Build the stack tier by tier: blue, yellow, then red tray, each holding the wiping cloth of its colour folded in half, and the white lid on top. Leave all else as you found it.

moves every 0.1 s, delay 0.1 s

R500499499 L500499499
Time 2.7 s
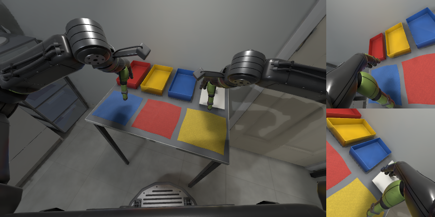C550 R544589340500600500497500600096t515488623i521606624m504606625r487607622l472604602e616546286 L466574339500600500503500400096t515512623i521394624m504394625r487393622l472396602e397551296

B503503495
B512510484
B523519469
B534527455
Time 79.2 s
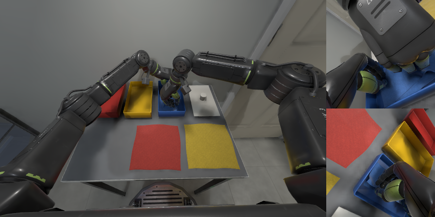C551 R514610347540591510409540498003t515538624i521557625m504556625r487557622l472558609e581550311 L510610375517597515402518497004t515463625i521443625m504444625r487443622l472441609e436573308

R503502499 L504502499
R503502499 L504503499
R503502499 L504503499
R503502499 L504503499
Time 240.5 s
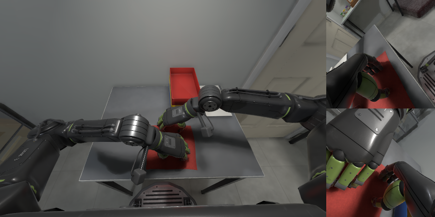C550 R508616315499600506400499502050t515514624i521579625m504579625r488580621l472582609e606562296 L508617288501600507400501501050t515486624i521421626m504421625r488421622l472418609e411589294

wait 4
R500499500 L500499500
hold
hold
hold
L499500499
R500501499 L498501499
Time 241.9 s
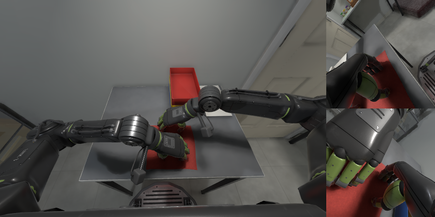C550 R509617316499600507400499502050t515514624i521579625m504579625r488580621l472582609e606563296 L508617288501600507400501501050t515486624i521421626m504421625r488421622l472418609e411589294

R499502500 L499502499
R499502500 L500502499
R500502499
R500502499t500501500
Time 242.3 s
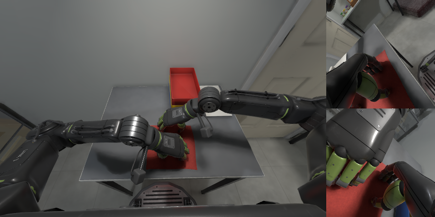C550 R509618316499600507400499502050t515513624i521579625m504579625r488580621l472582609e606563296 L508618288501600507400501501050t515486624i521421625m504421625r488421622l472418609e411589294

R500502500500500500500 L499501499
R500501500 Lt501499500i500499500
hold
Rt500502501
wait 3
R499501499
R499501499500500499500 Lt502500500
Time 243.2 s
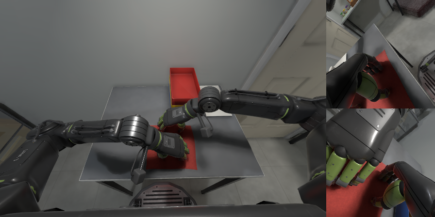C550 R509618316499600507400499502050t515514625i521579625m504579625r488580621l472582609e606563296 L508618288501600507400501501050t514486624i521421625m504421625r488421622l472418609e411589294

Rt500502499
hold
hold
R500501499
L500502499
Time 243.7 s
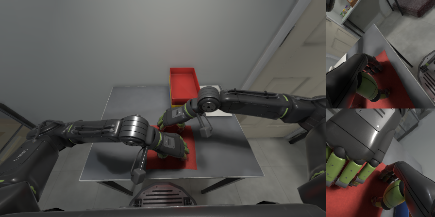C550 R509618316500600507400500502049t515515624i521579625m504579625r488580621l472582609e605563296 L508618288501600507400501501050t515486624i521421625m504421625r488421622l472418609e411589294

hold
Rt499500500
Rt500499500 Lt502499501i500499500
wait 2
L499502499t502499500
R500502499500500500500 L499501499500499500500
Lt502499500
Ri500501500 L500501499500500500500i500501500
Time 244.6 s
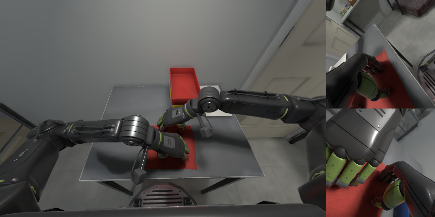C550 R509618316499600507400499502049t515515624i521579625m504579625r488580621l472582609e605563296 L508618288501600507400501501050t515486625i521420625m504421625r488421622l472418609e411589294

R500501499t500499501 Lt502499500
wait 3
Rt500505500i500495500m500495500r500495500l500496500 Lt501495500i500505500m500505500r500505500l500506500
Lt500495500
R500501499i500495500m500495500r500495500l500496500 Lm500505500r500506500l500506500
